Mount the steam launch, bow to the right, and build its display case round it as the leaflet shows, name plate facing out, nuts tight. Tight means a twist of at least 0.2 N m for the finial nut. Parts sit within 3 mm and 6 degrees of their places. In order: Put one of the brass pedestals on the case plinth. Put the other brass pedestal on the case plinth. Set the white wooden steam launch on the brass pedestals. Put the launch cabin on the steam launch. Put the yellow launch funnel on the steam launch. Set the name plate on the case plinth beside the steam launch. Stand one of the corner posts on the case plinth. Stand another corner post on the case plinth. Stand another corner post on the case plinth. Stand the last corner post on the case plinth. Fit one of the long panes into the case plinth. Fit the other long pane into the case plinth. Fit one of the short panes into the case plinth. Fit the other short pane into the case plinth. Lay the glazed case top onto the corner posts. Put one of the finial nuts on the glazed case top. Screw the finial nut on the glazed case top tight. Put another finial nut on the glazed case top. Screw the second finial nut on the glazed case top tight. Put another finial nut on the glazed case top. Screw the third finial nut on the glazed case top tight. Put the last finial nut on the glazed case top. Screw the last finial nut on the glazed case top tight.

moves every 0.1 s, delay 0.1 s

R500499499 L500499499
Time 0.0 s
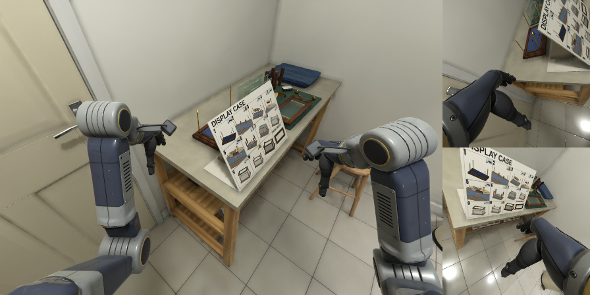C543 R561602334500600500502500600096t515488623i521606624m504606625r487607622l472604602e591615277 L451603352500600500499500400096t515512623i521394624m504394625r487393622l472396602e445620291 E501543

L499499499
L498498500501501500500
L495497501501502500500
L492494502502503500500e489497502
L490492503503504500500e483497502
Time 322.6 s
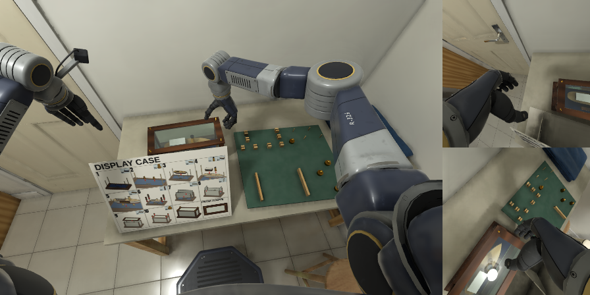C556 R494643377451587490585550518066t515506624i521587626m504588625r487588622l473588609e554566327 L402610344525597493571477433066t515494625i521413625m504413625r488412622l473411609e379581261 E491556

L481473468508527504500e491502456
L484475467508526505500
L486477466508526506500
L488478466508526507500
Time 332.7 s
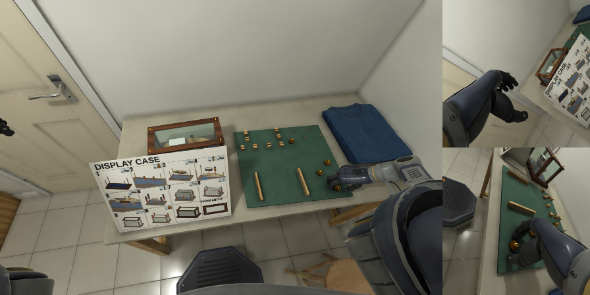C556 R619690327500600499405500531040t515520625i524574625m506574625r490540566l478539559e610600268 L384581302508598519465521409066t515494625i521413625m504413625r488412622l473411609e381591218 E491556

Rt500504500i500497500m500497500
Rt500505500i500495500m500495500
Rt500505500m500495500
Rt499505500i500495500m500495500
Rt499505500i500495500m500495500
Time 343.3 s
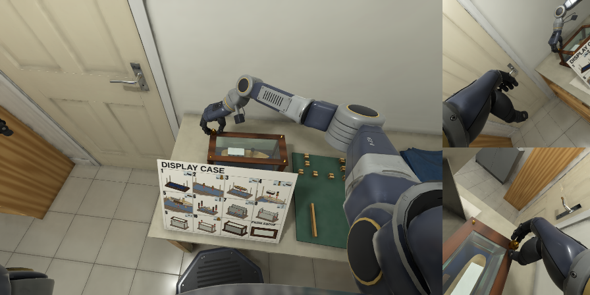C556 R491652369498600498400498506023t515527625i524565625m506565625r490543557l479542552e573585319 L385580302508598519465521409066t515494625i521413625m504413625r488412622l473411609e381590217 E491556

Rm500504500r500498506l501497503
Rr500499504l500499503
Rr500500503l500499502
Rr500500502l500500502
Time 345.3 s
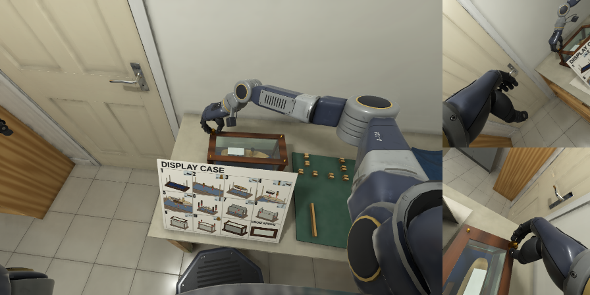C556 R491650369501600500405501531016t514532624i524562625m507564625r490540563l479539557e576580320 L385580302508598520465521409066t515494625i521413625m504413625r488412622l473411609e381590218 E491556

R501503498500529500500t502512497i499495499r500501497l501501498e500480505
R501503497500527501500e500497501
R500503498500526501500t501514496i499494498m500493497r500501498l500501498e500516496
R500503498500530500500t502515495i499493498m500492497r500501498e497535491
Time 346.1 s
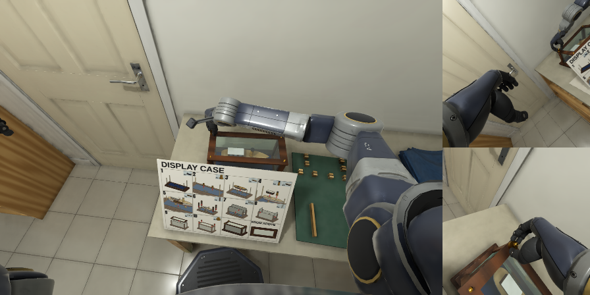C556 R491650369500600499475501597015t515533624i524562625m506563625r490542557l478542552e573589317 L385580302508598520465521409066t515494625i521413625m504413625r488412622l473411609e381590218 E491556

R500503501500553500500e450511505
R500503501500553500500
R501503501501553499500e444496504
R501503501500552499500
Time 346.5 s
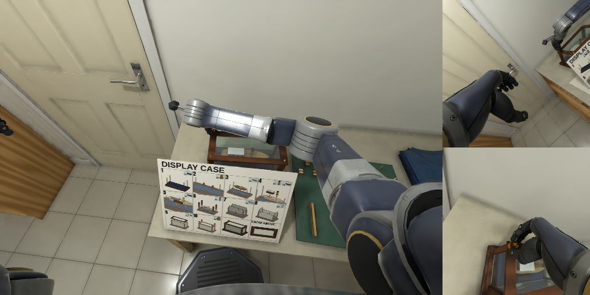C556 R491650370500600500543501590015t514532624i524561625m506563625r490543557l478542551e553594319 L385580303508598520465521409066t515494625i521413625m504413625r488412622l473411609e381590218 E491556

R502502501500549500500
R502502501501545500500m500492497r499501499e450487495
R502499500501532500500t502508498i499497499m500496499r500500499
R502494500t500499500i500501500m501500500r500499500
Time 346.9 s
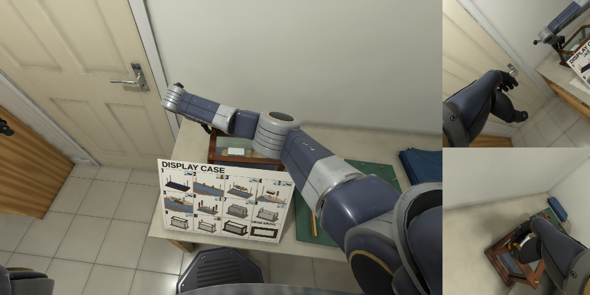C556 R491651370500600500595500532014t514532624i524561625m505563625r490543556l478542551e531590318 L385580303508598520465521409066t515494625i521413625m504413625r488412622l473411609e381590218 E491556

R502493500t500498500i500502500m500502500r500500501
Rt500494501i500504501m500503500
Rt500495500i500504500r500500502l500499501
Rt501496500i500503500m500502500r500500503l501498505
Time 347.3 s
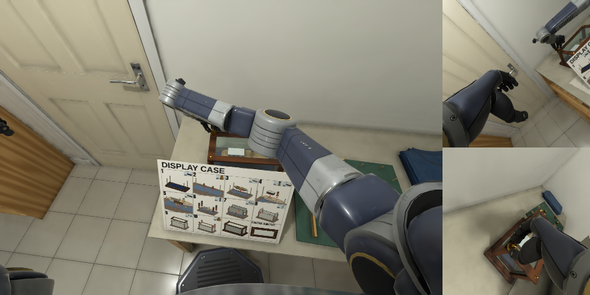C556 R491649370500600500596500526018t514531624i523563625m506565625r490543557l478542551e528588318 L385580302508598519465521409066t515494625i521413625m504413625r488412622l473411609e381590217 E491556

Rr500498506l500499504
R501499499500487500500i500501500r500499504
R501498499500467500500i500501500l501498503
R501499498500455500500r500500502l501498503e547509505
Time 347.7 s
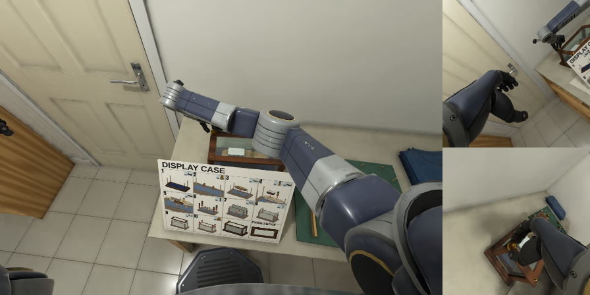C556 R491648370500600500591500541024t515527624i523566625m506566625r490541563l478540556e531589318 L385580302508598519465521409066t515494625i521413625m504413625r488412622l473411609e382590217 E491556

R501500497500450500500
R501500497500449500500r500500502e552502501
R501499497500448501500l500501501
R501499498499448500500r500499501e551496495
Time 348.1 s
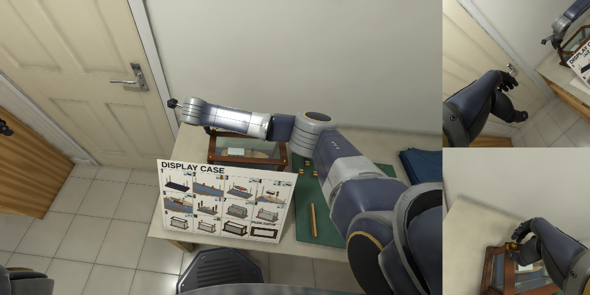C556 R491648370500600500537500593024t515527624i523567625m506566625r490541565l479538559e553591320 L385580302508598520465521409066t515494625i521413625m504413625r488412622l473411609e381590217 E491556

R501499498500448500500r500499501
R501499498500450501500e540489493
R502499499500455501500e531481497
R502499500500459501500e521476502
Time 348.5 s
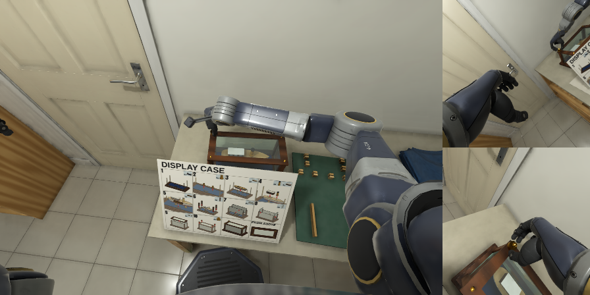C556 R491649368501600500460501592024t515527624i523567625m506566625r490540566l479539559e573589317 L385580302508598520465521409066t515494625i521413625m504413625r488412622l473411609e381590217 E491556

R502499500499464501500
R502498501499468501500
R502498501500469501500
R502498501500469501500
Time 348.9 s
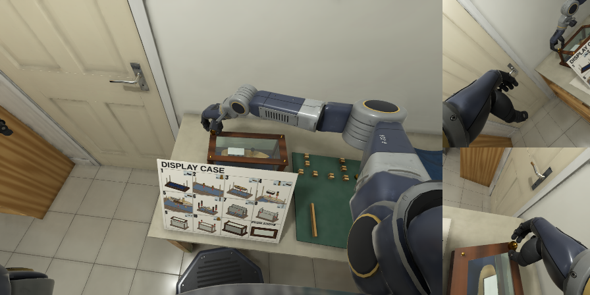C556 R491648368501600500418501558024t515527624i523567625m506566625r490540566l479539559e580581318 L385580302508598520465521409066t515494625i521413625m504413625r488412622l473411609e381590217 E491556

R502499500500468500500
R501499500500466500500
R501500500500463501500t500504500i500496500m501495500e475506507
R501501500500458500500
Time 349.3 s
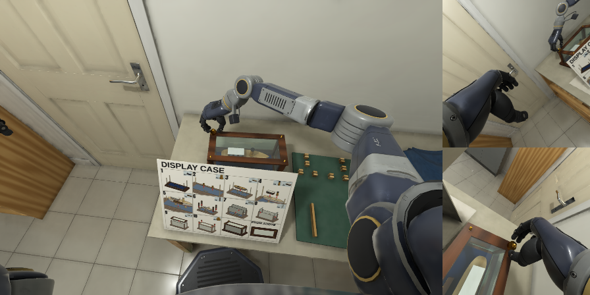C556 R491648369501600500401501511024t515527624i523566625m506566625r490540566l479539559e575585318 L385580302508598520465521409066t515494625i521413625m504413625r488412622l473411609e381590217 E491556

R501502499500459500500t500504500i500496500m500495500
R500505498500477501500t500503500i500496500m500497500
R501508499501500500500t500503500
R504508499501523499500t500501500i500501500m500501501e523505493
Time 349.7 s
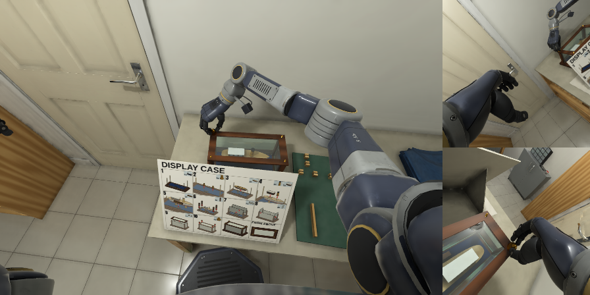C556 R491649369499600499405499468013t515531624i523561625m506558623r490540566l479539559e562585322 L385580302508598519465521409066t515494625i521413625m504413625r488412622l473411609e381590217 E491556

R505507499500539499500t501508498i500498499m500499501r500500498l500500499e538504488
R504507499500541499500t502514495i499495498m500496499r500500497l500500497e534501489
R502507499500537499500t502515495i499494498m500495499r500500497l501500497e524496493
R501506498500534500500i499495499r500500497e516491497
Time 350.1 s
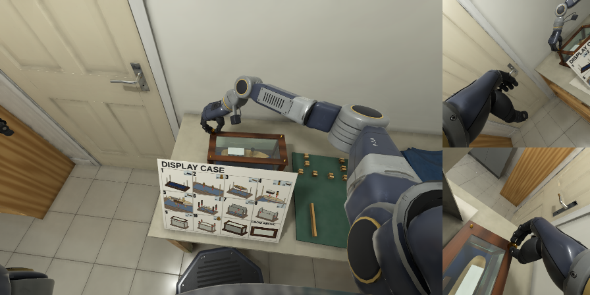C556 R491650370500600501402500520007t516535623i523558624m506557622r490540563l478539557e574585319 L385580302508598520465521409066t515494625i521413625m504413625r488412622l473411609e381590218 E491556

R501506498499533500500t500512496r500500497l501501498e510495497
R501506497499532500500m499495499r500500497l500500498e504510494
R501506497500531500500t499513496m499494499r500500497l500500498e499526489
R500506497500534500500m500495500r500501497l500500498e491540484
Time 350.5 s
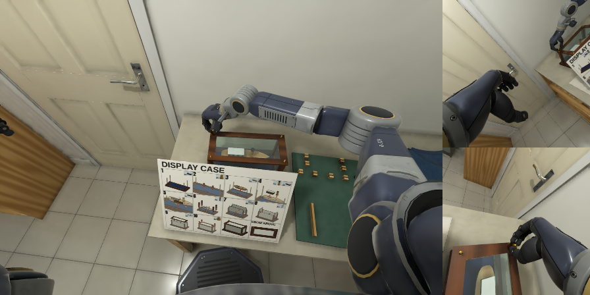C556 R491650370500600500419500559006t516535623i523557624m506557623r490540560l479540555e579584317 L385580303508598520465521409066t515494625i521413625m504413625r488412622l473411609e381590218 E491556

R501506498500541500500e481541486
R501506499500546500500m500495499l500501498e473529493
R500506499500549500500t501513496r499501498e465517501
R500506499500551500500e458510505
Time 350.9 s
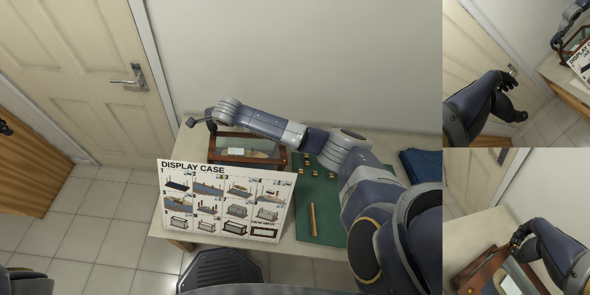C556 R491650370500600500467500594006t516536623i523557624m506557623r491541558l479540553e572598313 L385580303508598520465521409066t515494625i521413625m504413625r488412622l473411609e381590218 E491556

R501506500500552501500e452505506
R501506500500553501500t501512496r500502499l500501499e448500506
R501506500500553500500t501511496e446493506
R501506500500551500500e446488504
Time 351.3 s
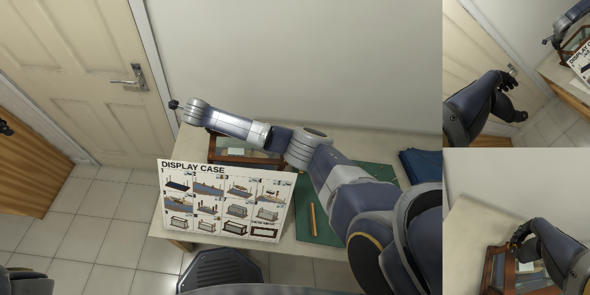C556 R491650370500600500544500590006t516536623i523557624m506556623r490542556l478541551e552600316 L385580303508598520465521409066t515494625i521413625m504413625r488412622l473411609e381590218 E491556

R501506500501548500500i500497499m500496500e448485501
R501506500501545500500t500511497
R501502499501530500500t500505499i500499500m500498500
R501497499t500499500i500501500m500501500
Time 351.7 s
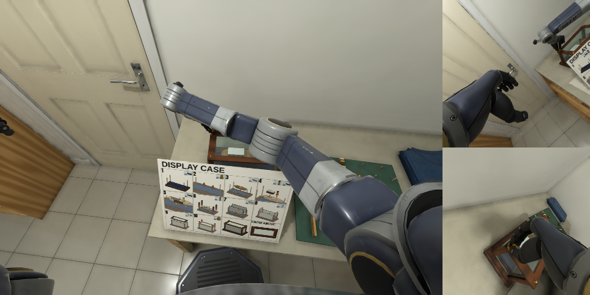C556 R491650370501600499595499532006t516536623i523557624m506556623r490543556l478542551e530593317 L385580303508598520465521409066t515494625i521413625m504413625r488412622l473411609e381590218 E491556

R501496500t500498500i499502500m500501500
R502496500t500497500i499503500m500502500
Rt500496500i500504500m500503499
R501498499t499495500i501505500m500506500r500499502l500499501
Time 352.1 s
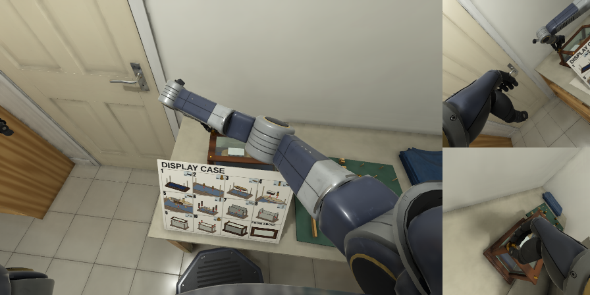C556 R491649370501600500596500528011t516533624i523560625m506559624r490543556l478542551e527592316 L385580302508598519465521409066t515494625i521413625m504413625r488412622l473411609e381590217 E491556

Rt499495500i501505500m500506501r500498506l501498505
R500500500500492501500t499497501i500504501m500505502r500499504l500499504
R500499500500472501500t500498501r500497504l501498504
R501499499500456500500r500498504l501498503e545515502
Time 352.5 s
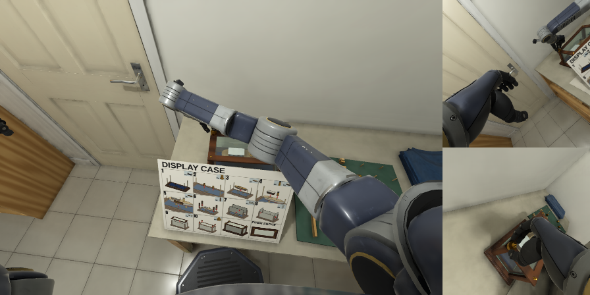C556 R491649370500600500592500539023t515528624i523566625m506566625r490541560l478540555e529592316 L385580302508598519465521409066t515494625i521413625m504413625r488412622l473411609e382590217 E491556

R502499498500450500500i500501500l501499503
R502500497500448500500e553509498
R500500497500448501500r500500502l500500501
R500500498500448501500l500500501e550501493
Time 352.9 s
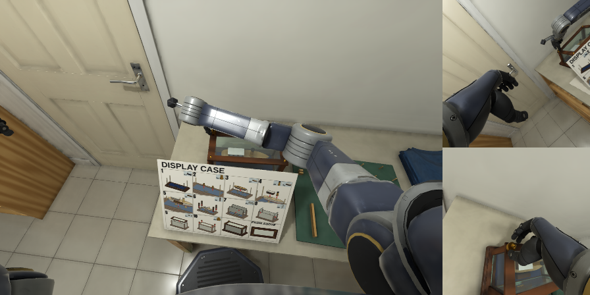C556 R491648370501600500539500592024t515527625i523567625m506566625r490539564l479539558e551598316 L385580302508598520465521409066t515494625i521413625m504413625r488412622l473411609e381590217 E491556

R501499498500448500500r500501501
R501499498500449500500r500501501l500501501e541493493
R502499499500453501500
R503499499500457501500
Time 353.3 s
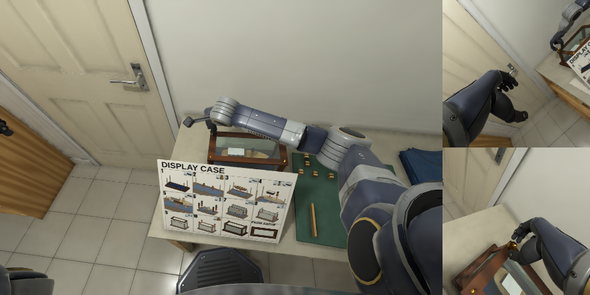C556 R490649369501600500462501592025t515527625i523567625m506566625r490540566l479539559e571597313 L385580302508598520465521409066t515494625i521413625m504413625r488412622l473411609e381590217 E491556

R502499500499460501500e515483503
R502499501499464501500e508481507
R502498501500466501500
R502498501500465501500
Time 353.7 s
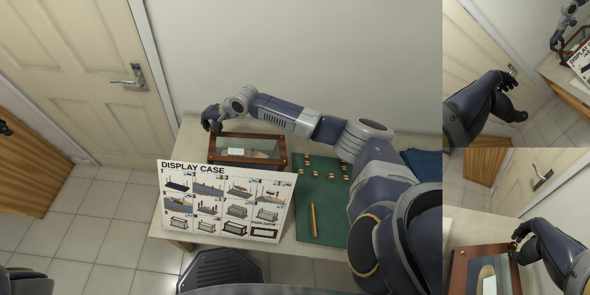C556 R491649368501600500416501555025t515527625i523567625m506566625r490540566l479539560e579591314 L385580302508598520465521409066t515494625i521413625m504413625r488412622l473411609e381590217 E491556

R501498501500463501500
R501499500500462500500t500504500i500497500m500497500e476497511
R502501500500458500500t500506500i500495500m500496500
R502502500500455500500m500495500
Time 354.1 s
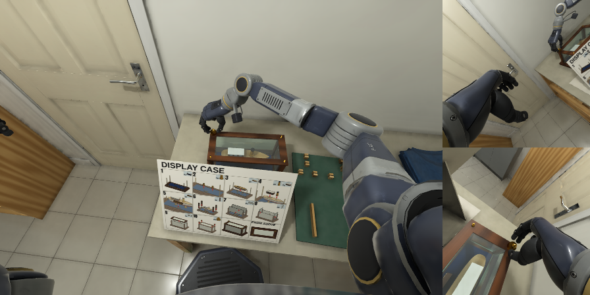C556 R491649369501600500400501501021t515529625i523565625m506565625r490540566l479539560e573590317 L385580302508598520465521409066t515494625i521413625m504413625r488412622l473411609e381590217 E491556

R500504499500469501500t500504500i500495500m500496500
R500507498500490501500t500504499i500498500m500499500
R503508499500514499500t500509497i500496499m500499500r500500498l500500498e514505495
R504507499500535498500t501516494i499494497m500497499r500500497l501500497e535510488
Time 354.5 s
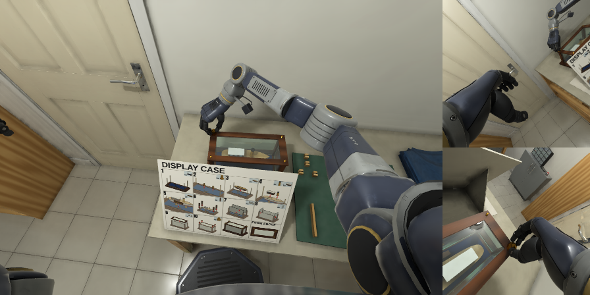C556 R491650369499600500406499466012t515532625i523560625m506558623r490540566l479539560e560588321 L385580302508598519465521409066t515494625i521413625m504413625r488412622l473411609e381590217 E491556

R503507499500543499500t502517494i499494497m500496499r500500497e538510485
R501506499500542500500r500500497l501501497
R500506498500539500500i499496499r500500497
R500506498500538500500t501513496r500500497l500500498e512513488
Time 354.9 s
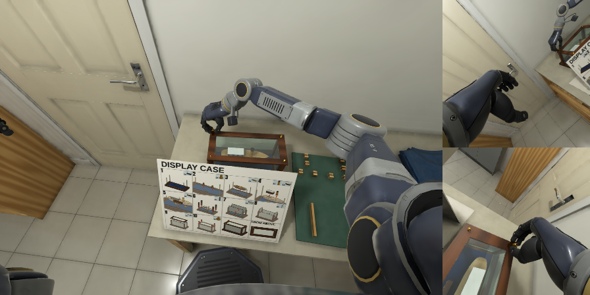C556 R491650370500600500404500529007t516536623i523558624m506557622r490540562l479540556e574590317 L385580302508598520465521409066t515494625i521413625m504413625r488412622l473411609e381590218 E491556

R499506498500537500500r500500497l500500498e500529483
R499506498500538500500e491534482
R500506499500540500500m500496500r500501497l500501498e486528487
R499506499500543500500e480520493
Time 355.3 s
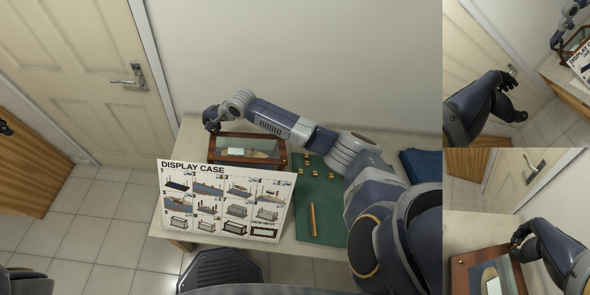C556 R491650370500600500435500576006t515536623i523558624m506557622r490540559l479540553e576599311 L385580303508598520465521409066t515494625i521413625m504413625r488412622l473411609e381590218 E491556

R499506499500546500500e472515498
R499506500500549500500t502514495m500497499r499501499l500501499e464511503
R500506500500552500500e457505507
R500506500501553500500e452500508
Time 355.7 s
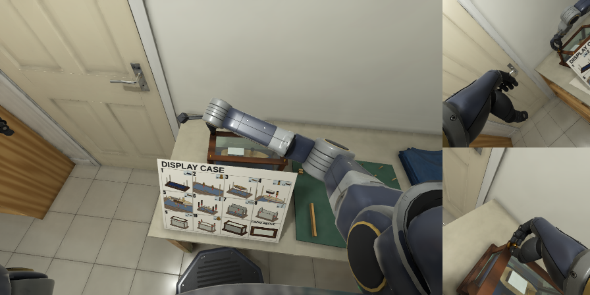C556 R490650370500600499501501600006t515536623i523558624m506557622r490542557l478541552e564605311 L385580303508598520465521409066t515494625i521413625m504413625r488412622l473411609e381590219 E491556

R500506501501553500500r500502499e448494507
R500506501501553500500e447487507
R501506501501551500500e448482506
R501506502501548501500e450480503
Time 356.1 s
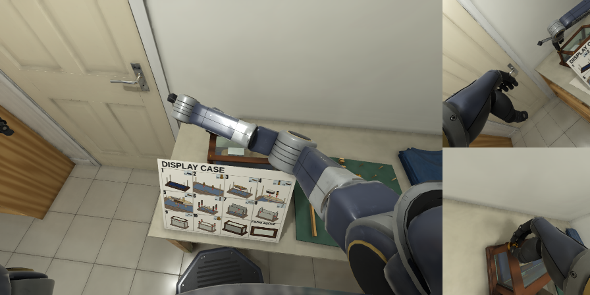C556 R491650371501600500573500569006t515537623i523558624m506558622r490543556l478542551e543601314 L385580303508598520465521409066t515494625i521413625m504413625r488412622l473411609e381590219 E491556

R502504501501540501500t501508498i500497499m500497500
R501499500501521500500t501502500i500499500m500499500
R501495500t500499500i500501500m500501500
R502495500501500501500t500497500i500502500m500502500
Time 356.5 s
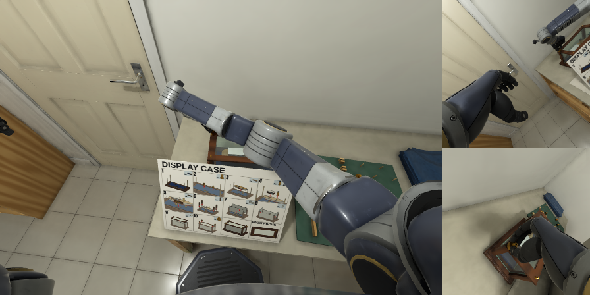C556 R491649370501600499595499530008t515536624i523559624m506559623r490543556l478542551e527594314 L385580303508598519465521409066t515494625i521413625m504413625r488412622l473411609e381590218 E491556

Rt500496500i500504500m500503500
Rt500496500m500503500
Rt500495500i500503500m500503500r500499502l500499501
Rt500496500i500503500m500503501r500498506l500500503
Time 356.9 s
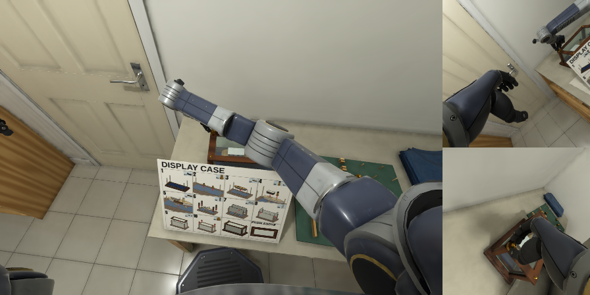C556 R491648370500600500595500530015t515532623i523563624m506562623r490543556l478542551e527594315 L385580302508598520465521409066t515494625i521413625m504413625r488412622l473411609e381590218 E491556

Rt500496501i500503501m500503502r500499504l500499503
R502500501m500503502r500498506l501497504
Ri500502501r500499505l501498505
Rr500498503
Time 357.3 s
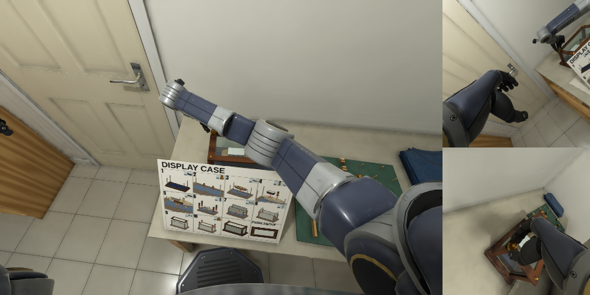C556 R491649370500600500595500530024t514527624i523566625m506566625r490541563l479539556e527594314 L385580302508598519465521409066t515494625i521413625m504413625r488412622l473411609e381590217 E491556

Rr500500502
R501499499l500500501
hold
R501499499500486500500
R501499498500467500500
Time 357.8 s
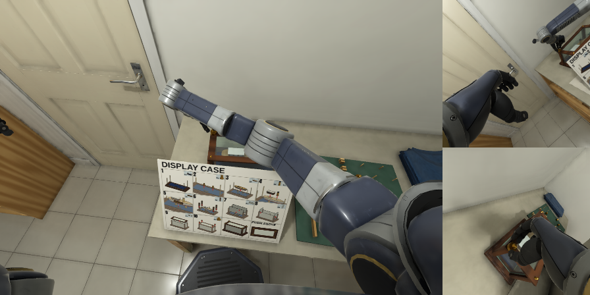C556 R491648371500600500594500533024t514527624i523567626m506566625r490540566l478539559e527594315 L385580302508598519465521409066t515494625i521413625m504413625r488412622l473411609e381590217 E491556

R502500497500456500500
R502499497500451500500e550515497
R501499497500449500500
R500500497500448500500e551507493
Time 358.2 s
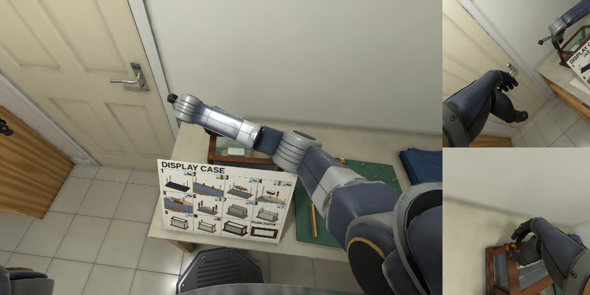C556 R491648370501600500552500586024t514527624i523567626m506566625r490540566l478539559e545601314 L385580302508598520465521409066t515494625i521413625m504413625r488412622l473411609e381590217 E491556

R500500498500448501500
R501500498499448501500e546498491
R502499498500449500500
R503499499500453501500
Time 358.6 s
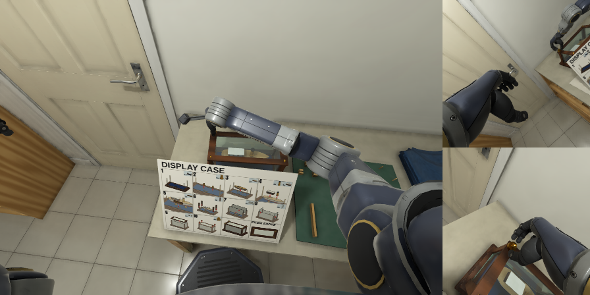C556 R491649369501600500474501597024t514527624i523567626m506566625r490540566l478539559e567603310 L385580302508598520465521409066t515494625i521413625m504413625r488412622l473411609e381590218 E491556

R502500499499456501500
R502499500500459501500e513482507
R502499501500461501500
R502498501499461501500e497486511
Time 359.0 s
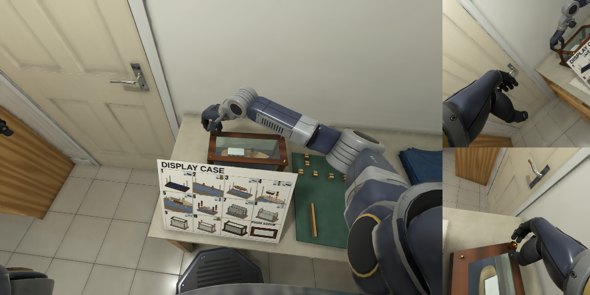C556 R491649369501600500420501560024t514527624i523567626m506566625r490540566l478539559e577598310 L385580302508598520465521409066t515494625i521413625m504413625r488412622l473411609e381590217 E491556

R502498501499461501500
R502498501500462501500t501501500i500498500m500499500
R501500500500460500500t501505500i500494500m500495500
R501501500500456500500
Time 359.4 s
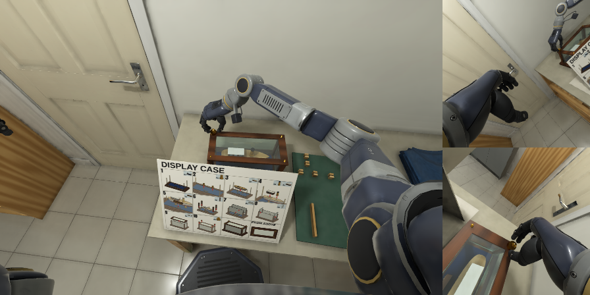C556 R492649369501600500400501505023t515528624i523566626m506566625r490540566l478539559e573593315 L385580302508598520465521409066t515494625i521413625m504413625r488412622l473411609e381590217 E491556

R501502500500462501500t500505500i500495500m500495500e459483517
R501506498t500501499i500498499m500499499
R502507499500505500500t500506498i500496498m500497498r500500499
R503506498500529499500i500497499r500500498l500501498
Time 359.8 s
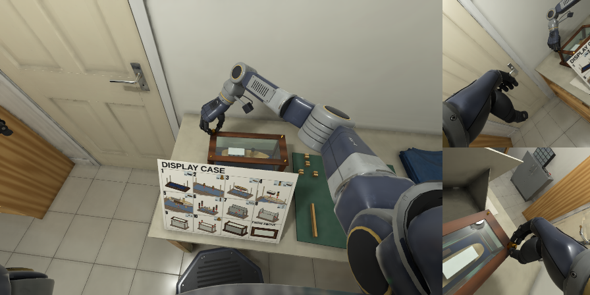C556 R492650369500600500406500465014t515532624i523560625m506561624r490540566l478539559e560588321 L385580302508598519465521409066t515494625i521413625m504413625r488412622l473411609e382590217 E491556

R503505498501544499500r500500497
R502505499500546499500t502505499m500497499l501500497e536511482
R501505498500543500500t502505499r500501498l501500498e524512484
R500505498500542500500e510525479
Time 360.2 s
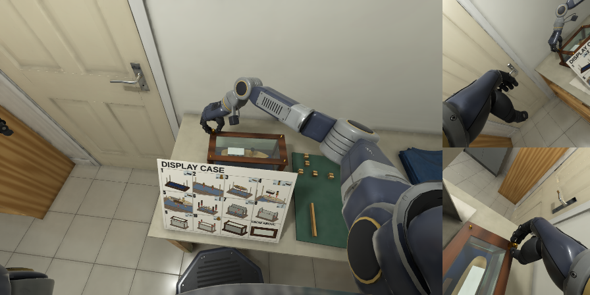C556 R491650370501600500403501525012t513534623i524559625m506563625r490540563l479540556e572593315 L385580302508598520465521409066t515494625i521413625m504413625r488412622l473411609e381590218 E491556

R500505498500542500500e497535476
R501505499500543500500e490531480
R501505499501545500500
R500505499501546500500
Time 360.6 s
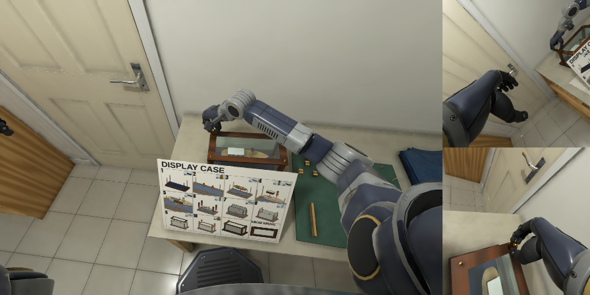C556 R491650370501600499437501578012t513534623i524559625m506562625r490541562l479540556e573605307 L385580302508598520465521409066t515494625i521413625m504413625r488412622l473411609e381590218 E491556

R500505499500549500500t503506499i499497499m500496499r500500498l500500499
R500504500500551500500e463505505
R500504500501552500500e459498510
R501505500501553500500t503508498i499497499m500495499l500501499e453493511
